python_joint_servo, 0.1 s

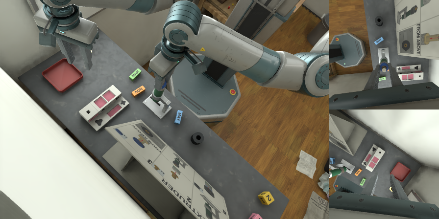R joints 51 -4 22 68 -21 -114 -41, 729 -327 985, 0 0 -100, 34 -94 0, 44. L joints 60 -2 -70 75 54 -100 156, 600 -107 957, 0 0 -100, 100 -4 0, 30. Torso joints 870. Camera 919 11 1543, -39 -8 -92, -59 78 18
right.servo_j([0.883, -0.064, 0.383, 1.187, -0.361, -1.991, -0.709])
right.gripper.move(0.044)
left.servo_j([1.042, -0.034, -1.217, 1.307, 0.950, -1.744, 2.722])
left.gripper.move(0.030)
torso.move(0.870)

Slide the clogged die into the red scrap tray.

left.servo_j([1.042, -0.033, -1.218, 1.313, 0.951, -1.747, 2.717])
left.gripper.move(0.025)
